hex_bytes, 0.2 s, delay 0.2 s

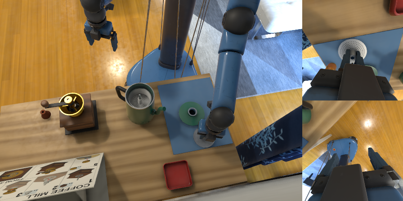R -183 771 614, 0 100 0, -96 0 28, 94. L 248 914 260, 0 100 0, -98 0 18, 18. Base. Camera 1739, 2 91 42, 100 -2 0

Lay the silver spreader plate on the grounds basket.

8008008008008008000007F6806787800800800FFB800800800
